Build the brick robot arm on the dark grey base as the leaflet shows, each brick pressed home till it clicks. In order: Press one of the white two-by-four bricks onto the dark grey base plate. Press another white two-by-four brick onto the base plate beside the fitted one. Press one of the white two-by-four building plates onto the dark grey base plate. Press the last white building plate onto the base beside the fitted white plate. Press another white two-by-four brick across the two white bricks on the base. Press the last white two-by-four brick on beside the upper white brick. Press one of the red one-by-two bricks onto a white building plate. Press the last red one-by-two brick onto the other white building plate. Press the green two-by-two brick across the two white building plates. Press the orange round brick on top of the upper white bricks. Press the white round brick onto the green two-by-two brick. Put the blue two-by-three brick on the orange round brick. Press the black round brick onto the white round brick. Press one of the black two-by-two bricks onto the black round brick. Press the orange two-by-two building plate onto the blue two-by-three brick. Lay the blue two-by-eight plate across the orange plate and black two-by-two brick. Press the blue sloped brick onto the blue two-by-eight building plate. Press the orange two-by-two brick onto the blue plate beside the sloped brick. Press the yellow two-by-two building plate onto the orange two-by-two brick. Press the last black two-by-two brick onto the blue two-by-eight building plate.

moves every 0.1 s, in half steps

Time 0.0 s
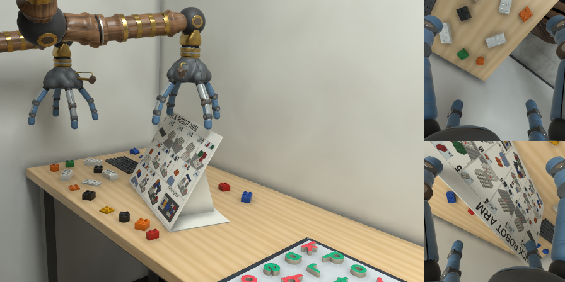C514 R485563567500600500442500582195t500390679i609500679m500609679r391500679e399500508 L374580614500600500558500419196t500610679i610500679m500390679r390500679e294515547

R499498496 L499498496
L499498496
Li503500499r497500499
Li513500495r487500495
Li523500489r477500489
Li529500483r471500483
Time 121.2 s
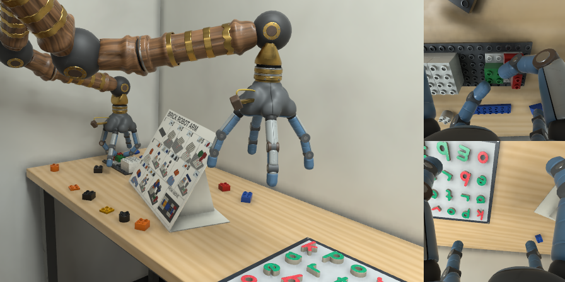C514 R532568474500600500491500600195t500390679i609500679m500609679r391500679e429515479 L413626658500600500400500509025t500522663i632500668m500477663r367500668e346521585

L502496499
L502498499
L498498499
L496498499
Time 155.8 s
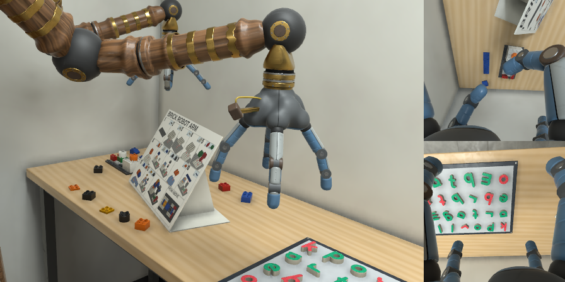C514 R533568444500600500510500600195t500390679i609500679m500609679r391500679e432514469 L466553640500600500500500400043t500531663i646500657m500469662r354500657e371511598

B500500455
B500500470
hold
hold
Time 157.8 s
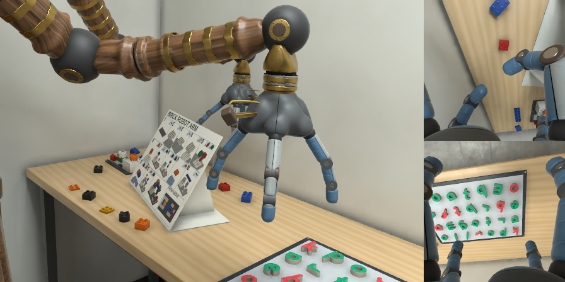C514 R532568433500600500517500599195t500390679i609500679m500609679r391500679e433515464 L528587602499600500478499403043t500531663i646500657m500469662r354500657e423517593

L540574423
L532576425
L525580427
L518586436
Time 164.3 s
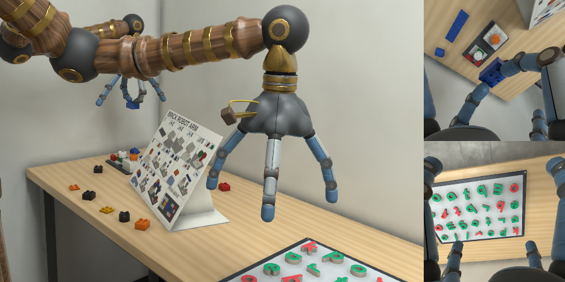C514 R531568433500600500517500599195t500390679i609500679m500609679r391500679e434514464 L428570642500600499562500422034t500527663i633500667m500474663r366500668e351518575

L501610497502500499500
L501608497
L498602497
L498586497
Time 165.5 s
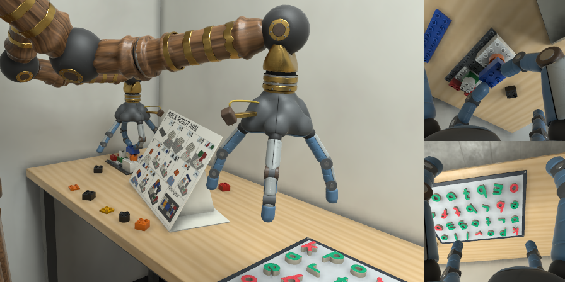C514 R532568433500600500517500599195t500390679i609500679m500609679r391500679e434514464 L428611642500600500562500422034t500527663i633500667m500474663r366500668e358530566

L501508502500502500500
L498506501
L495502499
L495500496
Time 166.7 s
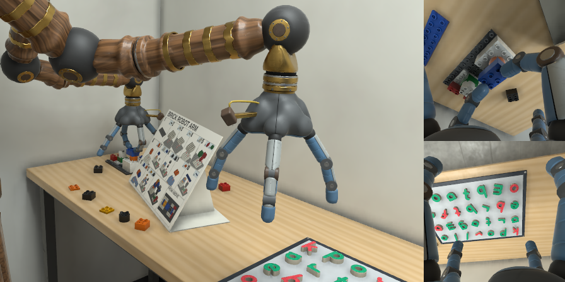C514 R532568433500600500517500599195t500390679i609500679m500609679r391500679e433514464 L429615642500600500562500421034t500527662i633500667m500473662r366500668e359530566

L499490498t500499499m500502499r499500500
L499488498t500500498m500499499r500500501
L498482497t500501499m500498499
L495472496t500498500i512500491m500504499r490500491
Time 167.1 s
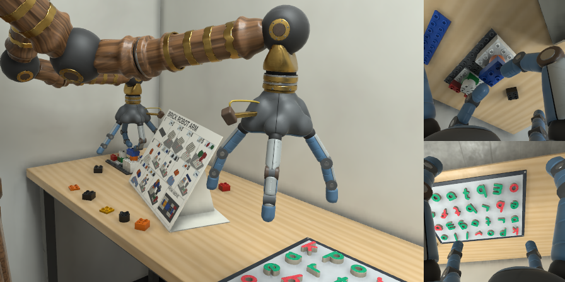C514 R532568433500600500517500599195t500390679i609500679m500609679r391500679e434514464 L429612642500600500562500421035t500527661i633500667m500473662r366500668e358529566

L488458488t500491496i507500495m500515492r491500493
L480448477t500500501i510500492m500500501r488500490
L462446451t500499500i504500497m500502500r493500494
L446448425t500503504i504500496m500494505r496500496
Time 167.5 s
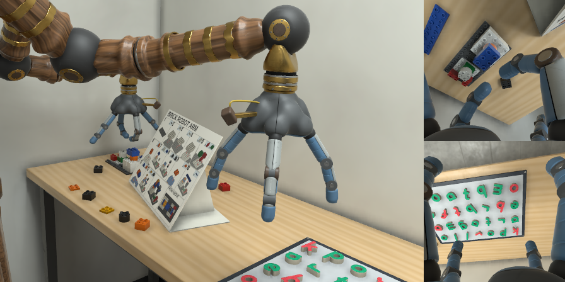C514 R532568433500600500517500599195t500390679i609500679m500609679r391500679e434514464 L424602637500600501562500421027t500524661i644500659m500478660r356500659e351528561

L441460405t500501502e439500424
L444476394e441496419
L453488388e448496415
L461496386e453494416
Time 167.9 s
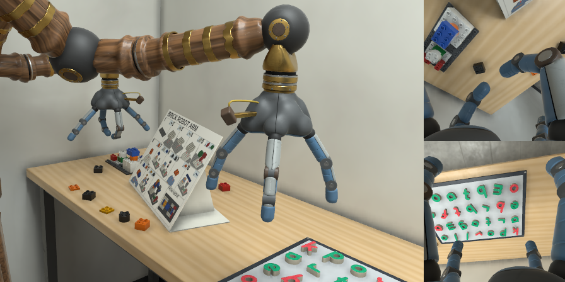C514 R531568433500600500517500599195t500390679i609500679m500609679r391500679e434514464 L413596614501600502562501421030t500525663i646500657m500476663r354500658e337528541

L472502382497508502500e454486422
L483508380497518502500e451474433
L493514379497534502500e450462455
L503518380496550500500e452454477
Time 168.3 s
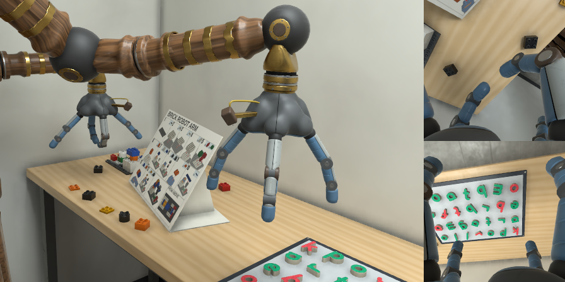C514 R532568433500600500517500599195t500390679i609500679m500609679r391500679e434514464 L409597588500600502550502413030t500525663i646500657m500476663r354500657e325522525

L515520384496562500500e463464489
L526522390497568499500e481482488
L533522399497570499500e489486513
L538522408498570501500e495482547
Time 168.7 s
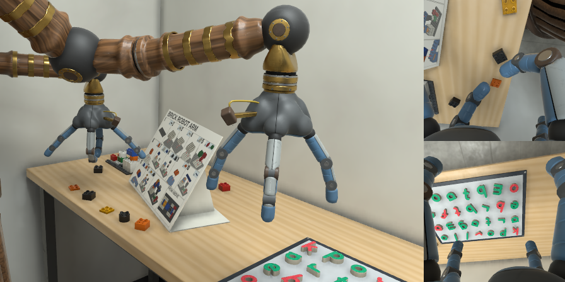C514 R532568433500600500517500599195t500390679i609500679m500609679r391500679e434514464 L415602564500600501501501400030t500525663i646500657m500476663r354500657e319516524

L543524415497572499500e507488570
L547524421497572499500e521498578
L551524428497570499500e535510584
L553526432497570499500e550518584
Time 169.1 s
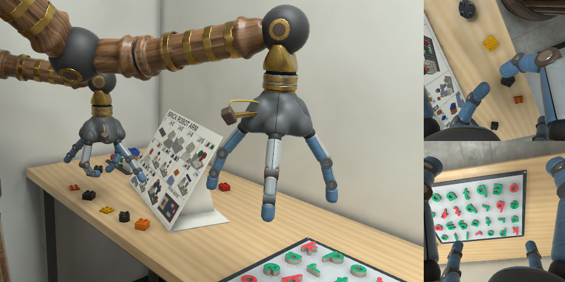C514 R532568433500600500517500599195t500390679i609500679m500609679r391500679e434514464 L425608547500600501448501415030t500525663i646500657m500476663r354500657e324516541

L556528437500570500500e562526582
L557528443500570500500e572528578
L556528449497568499500e578528573
L551530456497564499500e577526564
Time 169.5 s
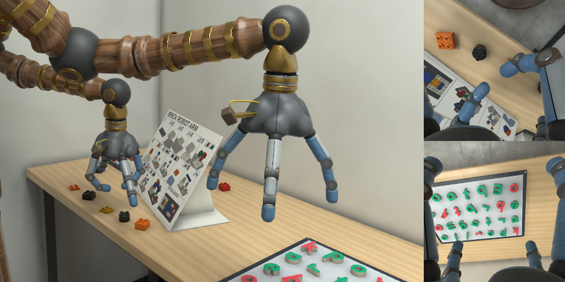C514 R532568433500600500517500599195t500390679i609500679m500609679r391500679e433514464 L438615534500600500411500455030t500525663i646500657m500476663r354500657e340522558

L534526471499550498500e561516548
L517520485499534498500
L506510494499518498500
hold
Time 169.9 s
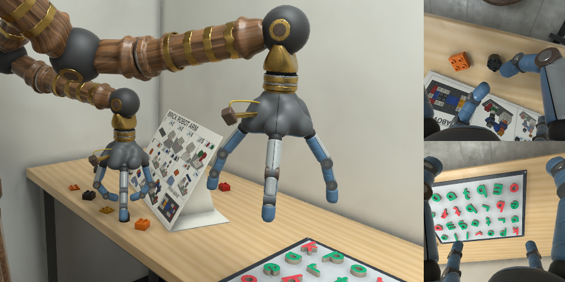C514 R532568433500600500517500599195t500390679i609500679m500609679r391500679e433514464 L444619530500600500402500482030t500525663i646500657m500476663r354500657e349524566

hold
hold
hold
hold
L497500499
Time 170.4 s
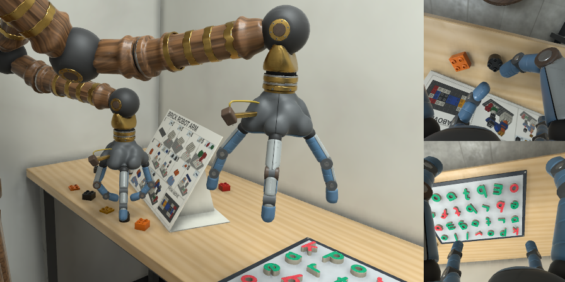C514 R532568433500600500517500599195t500390679i609500679m500609679r391500679e433514464 L444619530500600500402500482030t500525663i646500657m500476663r354500657e349524566

hold
L497500499
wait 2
L498522501500502500500
L498544501
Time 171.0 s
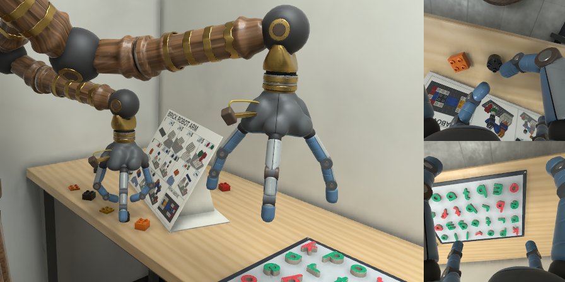C514 R532568433500600500517500599195t500390679i609500679m500609679r391500679e433514464 L444622531500600500402500482030t500525663i646500657m500476663r354500657e349524566

L497546499
L499536498
L497518499
L497504499
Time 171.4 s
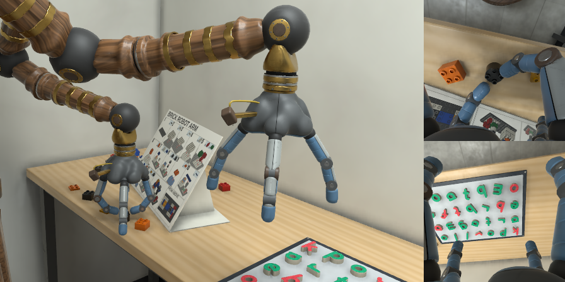C514 R532568433500600500517500599195t500390679i609500679m500609679r391500679e433514464 L444630531500600500402500483030t500525663i646500657m500476663r354500657e351526564

hold
Lt500497500m500503500
Lt500492500m500508500
Lt500499499i500500501m500501499
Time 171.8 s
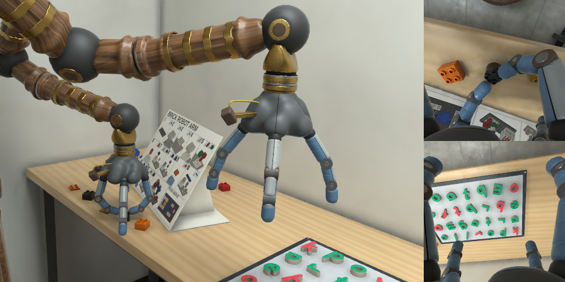C514 R532568433500600500517500599195t500390679i609500679m500609679r391500679e433514464 L444630531500600500402500483021t500520663i646500657m500480663r354500657e351526564

Lt500499499i497500503m500502499r503500503
Lt500496500i500500501m500504500r500501500
Lt500496501m500504501r499500500
Lt500496500i501500499m500505500
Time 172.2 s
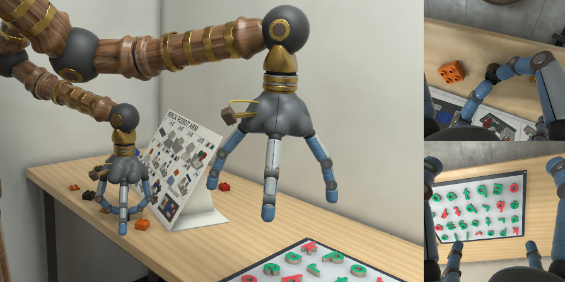C514 R532568433500600500517500599195t500390679i609500679m500609679r391500679e433514464 L444630531500600500402500483018t500518663i645500658m500481664r354500657e351526564

Lt500499499m500502498r501500501
Li499500501r503500502
Li499500501r502500502
hold
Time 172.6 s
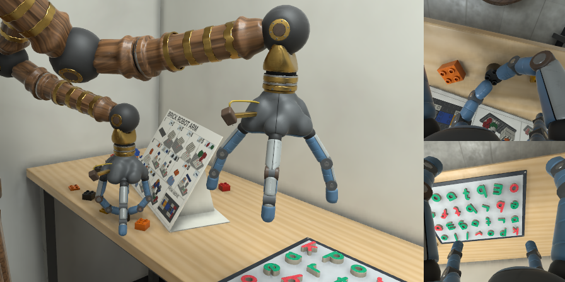C514 R532568433500600500517500599195t500390679i609500679m500609679r391500679e433514464 L444630531500600500402500483018t500519663i643500660m500481663r359500662e351526564

hold
L492478502500488500500i498500501m500503498r501500500e489494497
L482456508500472500500i497500502r502500502e469488486
L464446521502456499500t500498498i497500502r503500502e441478467
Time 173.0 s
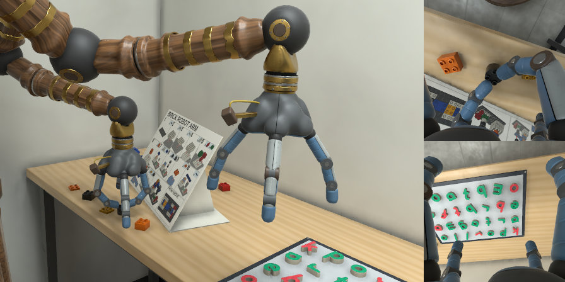C514 R532568433500600500517500599195t500390679i609500679m500609679r391500679e433514464 L441624533500600500405500468018t500519663i640500662m500481663r359500662e347525563

L449446535500440500500i493500505r506500504e423470448
L439450545500434500500r504500503e419466437
L434458553500432500500r505500504e423466429
L434466562500430500500e432470424
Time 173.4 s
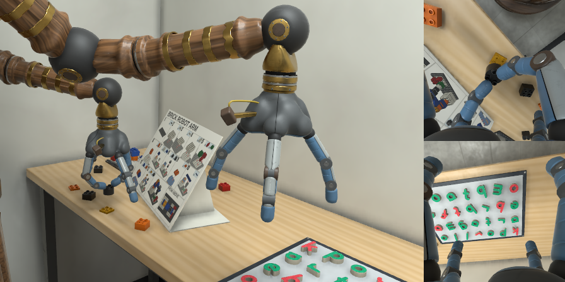C514 R531568433500600500517500599195t500390679i609500679m500609679r391500679e433514464 L428613544500600500433500426018t500519663i634500667m500481663r365500666e329517549

L437472567500430500500e444476421
L438476572501432502500t500498499i498500501r501500500e459484422
L441480577501432502500e472494426
L443482585501432502500e485504435
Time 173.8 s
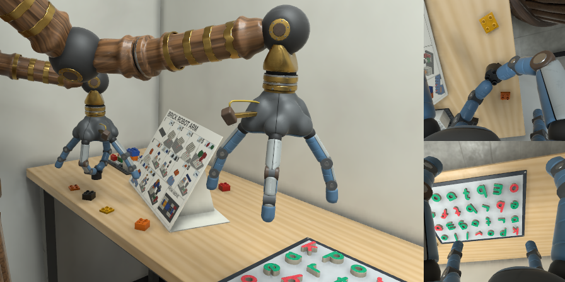C514 R532568433500600500517500599195t500390679i609500679m500609679r391500679e434514464 L415609561500600499481499402018t500519663i632500668m500481663r367500667e319513532

L446484590503432501500e497514444
L450486597503434501500e512524458
L454488604500436500500r501500501e525534476
L463492607500442500500e536542495
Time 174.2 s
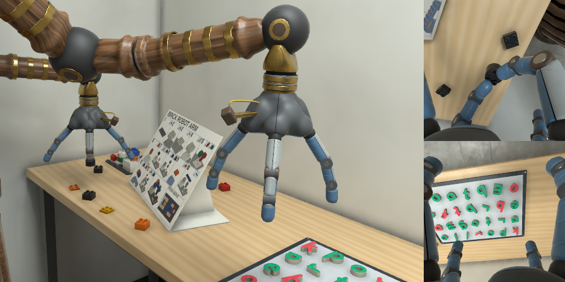C514 R532568433500600500517500599195t500390679i609500679m500609679r391500679e434514464 L404606583501600499532499405018t500519663i632500668m500481663r367500667e321518522

L470494611503448501500e543544514
L478496613504454502500e548542534
L488498614503464501500e551538551
L497500613503480501500e548526569
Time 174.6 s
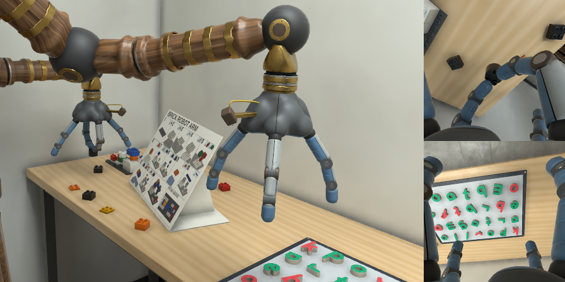C514 R532568433500600500517500599195t500390679i609500679m500609679r391500679e434514464 L401605609501600499560498420018t500519663i632500668m500481663r368500668e331527528

L504504614504492502500e543512584
L511506614e543502593
L520508613e544496595
L528510611e548490597
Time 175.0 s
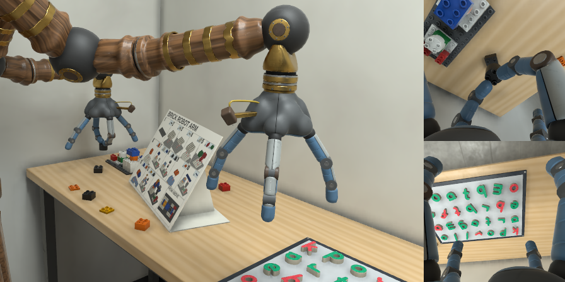C514 R532568433500600500517500599195t500390679i609500679m500609679r391500679e434514464 L404607634500600498562499422018t500519663i632500668m500481663r368500668e341528548

L535512607e552486597
L542516603e558482594
L543522593
L535524568
